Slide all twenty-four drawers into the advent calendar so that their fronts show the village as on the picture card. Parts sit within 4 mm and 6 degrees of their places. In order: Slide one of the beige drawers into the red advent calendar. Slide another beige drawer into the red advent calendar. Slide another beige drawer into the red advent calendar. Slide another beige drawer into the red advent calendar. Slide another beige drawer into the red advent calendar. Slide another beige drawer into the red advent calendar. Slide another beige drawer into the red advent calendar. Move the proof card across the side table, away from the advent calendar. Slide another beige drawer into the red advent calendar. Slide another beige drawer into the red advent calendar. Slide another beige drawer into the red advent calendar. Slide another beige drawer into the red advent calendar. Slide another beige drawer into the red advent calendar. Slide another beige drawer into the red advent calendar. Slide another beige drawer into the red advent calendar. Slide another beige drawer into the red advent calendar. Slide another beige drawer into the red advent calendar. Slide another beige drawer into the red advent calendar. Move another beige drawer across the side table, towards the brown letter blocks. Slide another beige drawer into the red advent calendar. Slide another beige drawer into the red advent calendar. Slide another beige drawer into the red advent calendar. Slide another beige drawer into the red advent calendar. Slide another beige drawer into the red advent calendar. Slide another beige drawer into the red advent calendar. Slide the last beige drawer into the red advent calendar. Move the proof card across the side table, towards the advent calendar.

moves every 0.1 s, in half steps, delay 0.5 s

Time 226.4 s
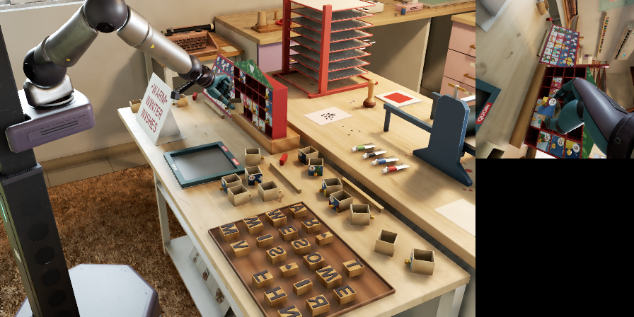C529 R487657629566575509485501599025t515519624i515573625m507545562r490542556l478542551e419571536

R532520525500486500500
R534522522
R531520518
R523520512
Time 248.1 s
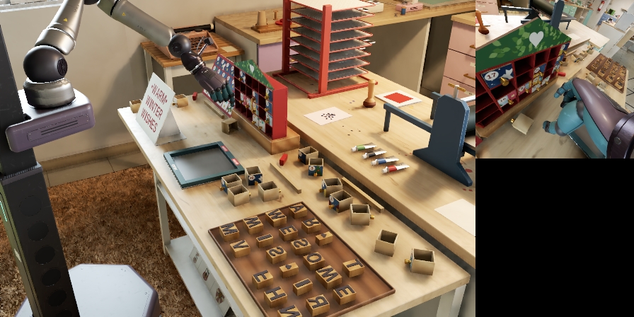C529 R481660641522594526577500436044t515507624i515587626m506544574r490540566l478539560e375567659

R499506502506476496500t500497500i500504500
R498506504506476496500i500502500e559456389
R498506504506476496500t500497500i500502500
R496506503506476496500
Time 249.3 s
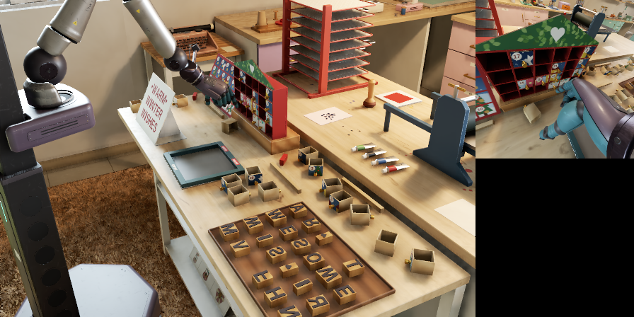C529 R480664644512590542596500474064t514493624i515600625m506544574r490540566l478539560e409543609

R497512505512464499500t500498499i500503499
R496514507511462501500
R498514508513460502500i500505499
R496514507513458502500t501499500
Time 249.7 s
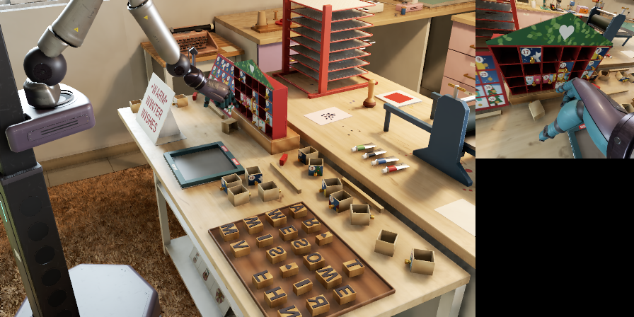C529 R479665645504588547600500492066t514492624i515601625m506544574r490540566l478539560e417546594

R499514506513458502500i500503499
R499516506512458504500
R499516506512460504500
R501514507510462503500
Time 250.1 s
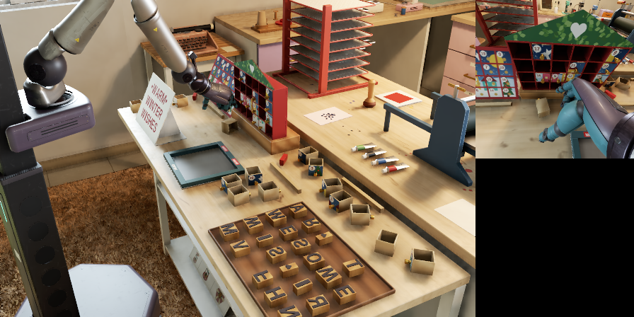C529 R478667646493585551599500514068t514490623i515602625m506544574r490540566l478539560e424555574

R504514506510464503500
R504514506509466505500
R504516506509468505500
R503518508507472504500
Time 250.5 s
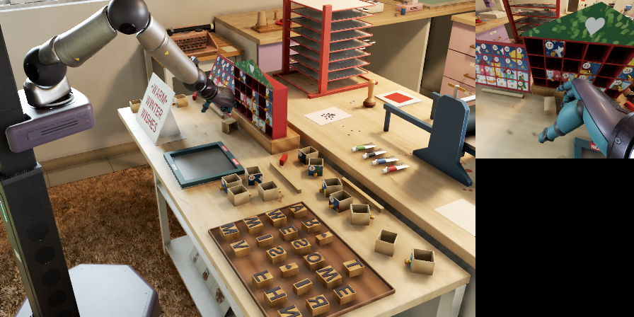C529 R477670648478582553593501537070t515489623i515605624m506544574r490540566l478539560e430575550

R504522511505476503500
R508530511504482502500
R510534512504488502500
R511534510
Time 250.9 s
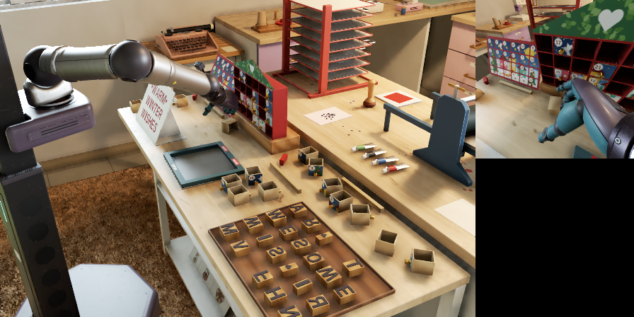C529 R478672649465579551583500556070t515489623i515605624m506544574r490540566l478539560e430599538

R507526508
R503516504500498500500
hold
hold
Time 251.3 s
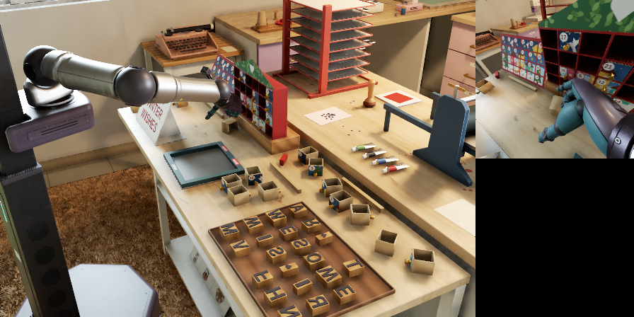C529 R479676651458577549576500565070t515489623i515605624m506544574r490540566l478539560e432612538

hold
hold
hold
R499500502
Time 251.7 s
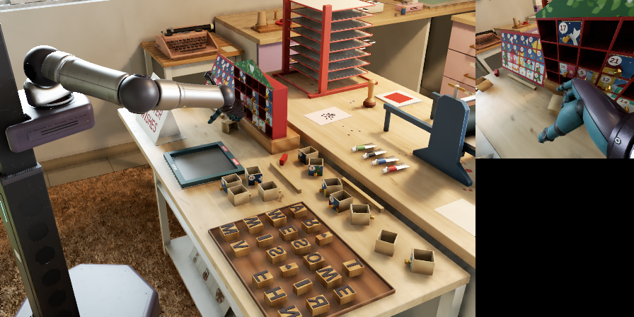C529 R480679651457576549575500566070t515489623i515605624m506544574r490540566l478539560e432615540

R498498504
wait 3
R500514500
R504528500
R506536501
R507536504498502499500
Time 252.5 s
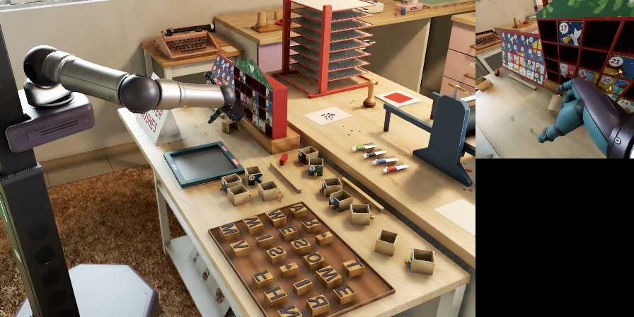C529 R480679652457576548575500566070t515489623i515605624m506544574r490540566l478539560e433615540

R504530502
R502524501
R500516500500500500500
hold
hold
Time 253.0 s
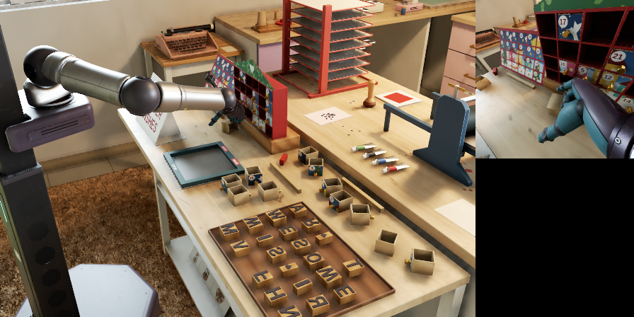C529 R481683652457576548575500566070t515489623i515605624m506544574r490540566l478539560e433619542

hold
Rt500509501i500496501
hold
Rt500508501i500494501
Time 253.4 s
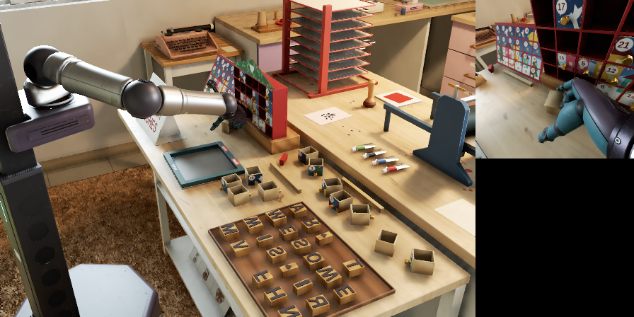C529 R482687652458577548575500566070t515489623i515605624m506544574r490540566l478539560e433620543

Rt500506500i500493500
Rt500505500i500494500
Rt500505500i500494500
Rt500506500i500494500
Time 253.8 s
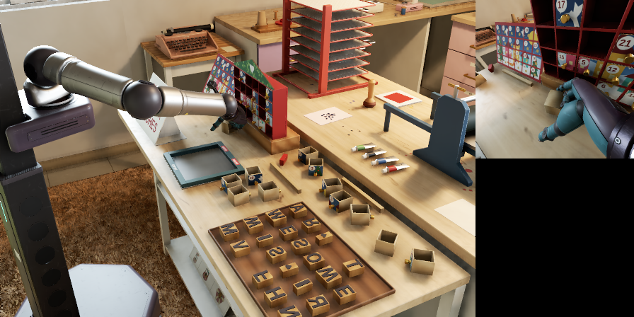C529 R482687652457577548575500566062t515496624i515602625m506544574r490540566l478539560e433620543

Rt500505500i500494500
Rt500505500i500494500
Rt500505500i500494500
Ri500494500
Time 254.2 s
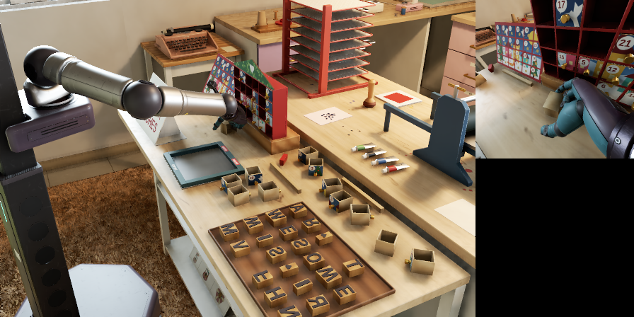C529 R482687652457577548575500566052t515502624i515594625m506544574r490540566l478539560e433620543

Rt500504500i500494500
Rt500504500i500494500
Ri500494500
Rt500503500i500495500
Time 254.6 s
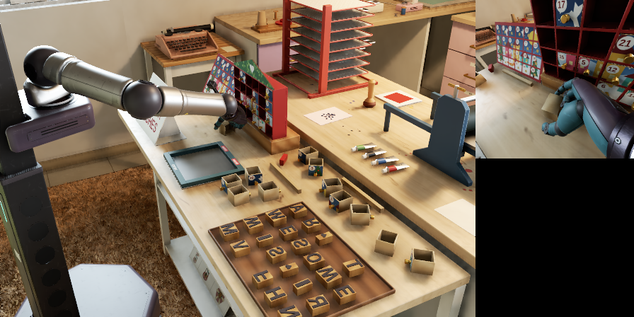C529 R482687652457577548575500566042t515508624i515587625m506544574r490540566l478539560e433620543

Rt500503500i500495500
Rt500504500i500495500
Rt500504500
Rt500502500i500498500
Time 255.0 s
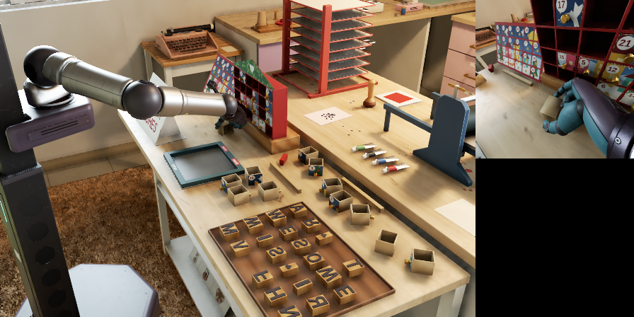C529 R482687652457577548575500566034t515513624i515579625m506544574r490540566l478539560e433620543

Rt500506499i501494499m500500498r500500499l500500498
Rt500510499i501490499m500500497r500500497l501500497
Rm500500497
Rt501511499i501489499m500500497r500500497l501501497
Rm500500497r500500497
Rm500500497l500500498
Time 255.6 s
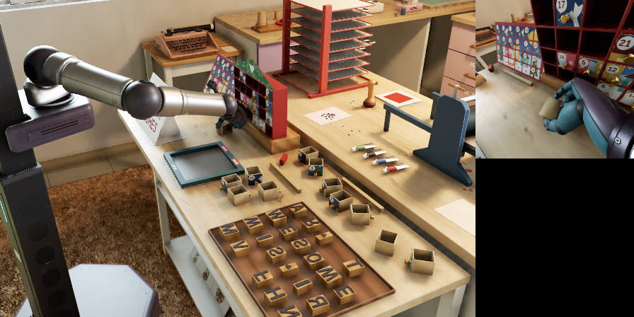C529 R482687652457577548575500566030t515515625i515576625m506544574r490540566l478539560e433620543

Rm500500497r500500497l500500498
hold
R495496497498500499500m500500497r500501497l500501498
R491484495496498498500e498474490
R489476490494494495500m500500497r500501498l500501498
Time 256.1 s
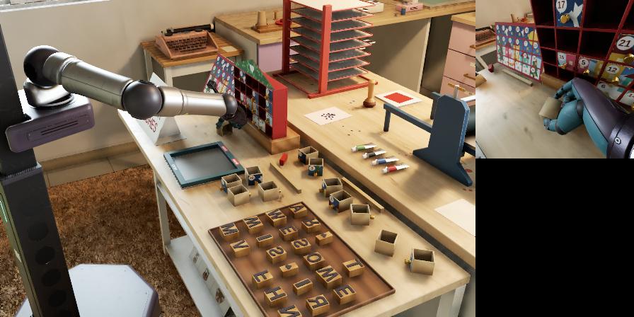C529 R482687652458577548575500566028t515516624i515574626m506544569r490540561l479540555e433620543

R489472486489488490500
R495474479485482486500
R498480477480476481500m500501498r500501499l500501499
R504486475480474478500
R509488473477472475500
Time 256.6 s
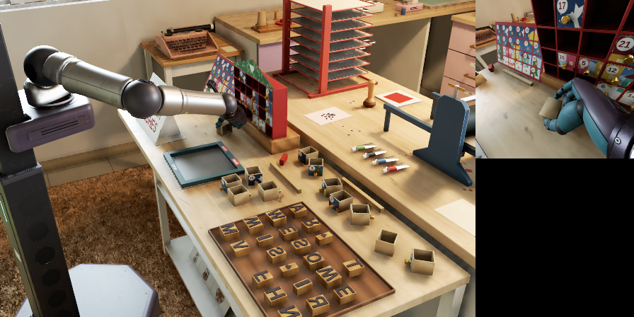C529 R481686652458577547575500566028t515516624i515574626m506544566r490541558l479541553e433619542

R511488470478470473500
R512488468477468470500
R513488466477468470500
R513490466480470469500
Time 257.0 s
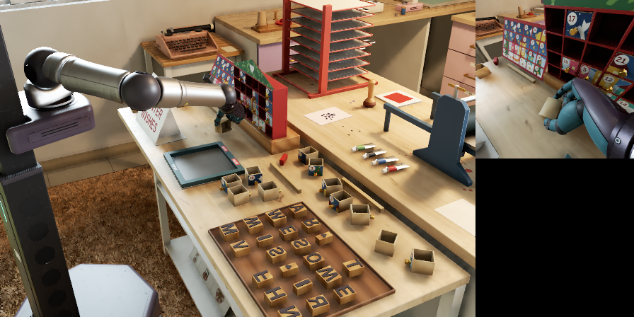C529 R480682648460585535567501574029t515516624i515574626m506544563r490542557l478542551e434611542

R511492465482470469500
R508496466483470467500
R506498465483470467500
R507498463486470466500
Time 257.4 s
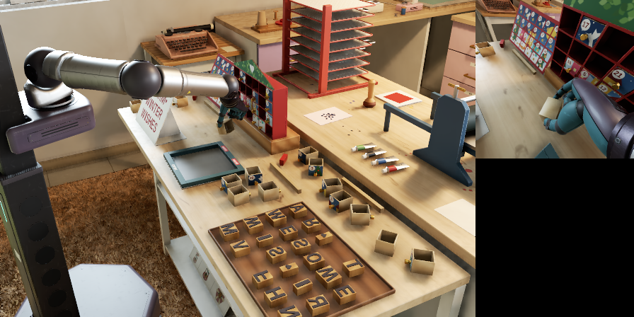C529 R483680642470594517554502584029t515516624i515574626m506545562r490542556l478542551e434604543

R510498463486470466500
R511500461489468465500
R510500463489468465500e481488470
R509502460491470464500
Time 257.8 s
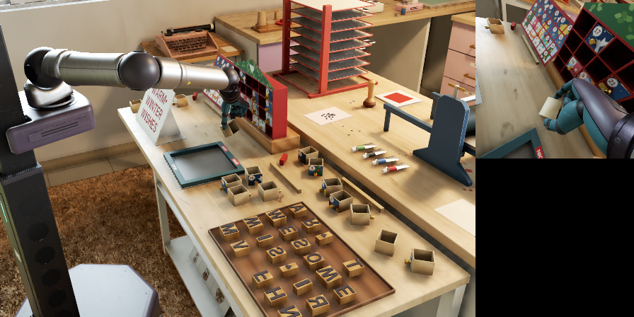C529 R485679636486599503538503592029t515516624i515574626m506545562r490542556l478542551e433599543

R509504460494470463500
R509508460494470463500
R509508460496470464500
R511508461497470462500
